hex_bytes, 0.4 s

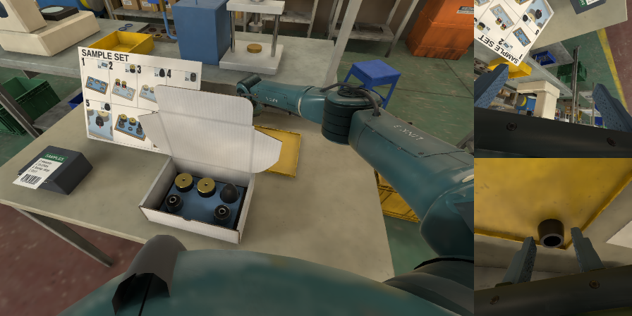R 8 517 622, -14 92 36, -94 0 -34, 46. L -410 93 353, -35 78 52, -84 -1 -55, 110. Base. Head -17 49. Camera 549, 0 75 66, 100 0 0

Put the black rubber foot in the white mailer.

7FD80B84D81F7F57F2943800800800800800800000800800800800800
